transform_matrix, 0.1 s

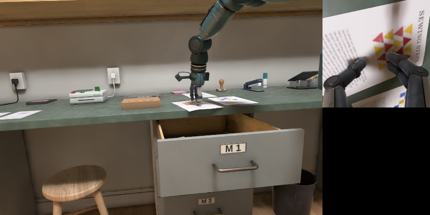R 585 322 206, 31 0 -95, 95 1 31, 30, tips 0 -22 122, 10 22 123, -10 22 123. Camera -228 532 336, 98 -8 -18, -9 -99 -5
matrix: -0.011 0.951 0.309 0.585 1.000 0.010 0.005 0.322 0.001 0.309 -0.951 0.206; gripper: 0.030; thumb: 0.000 -0.022 0.122; index: 0.010 0.022 0.123; middle: -0.010 0.022 0.123

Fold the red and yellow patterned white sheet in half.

matrix: -0.002 0.976 0.218 0.559 1.000 0.001 0.003 0.318 0.002 0.218 -0.976 0.201; gripper: 0.041; thumb: 0.000 -0.033 0.123
